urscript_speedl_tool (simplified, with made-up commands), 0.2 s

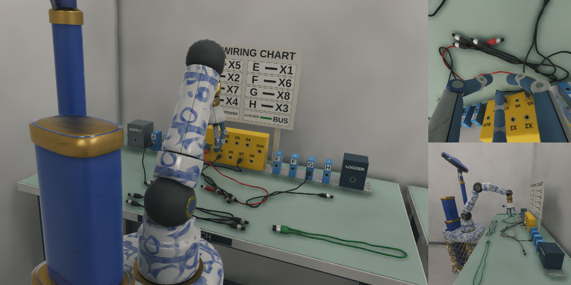R 25 397 1190, 13 99 3, -25 1 97, 28, tips 0 -22 147, 19 11 147, -19 11 147. Base. Camera 545, 2 31 95, 100 -6 0

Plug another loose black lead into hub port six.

speedl(in_tool([0.006, -0.103, 0.023, 0.20, 0.13, -1.66]), a=5)
rq_move(205)
set_thumb([0.000, 0.000, 0.000])
set_index([0.000, 0.000, 0.000])
set_middle([0.000, 0.000, 0.000])
set_base([0.000, 0.000, 0.00])
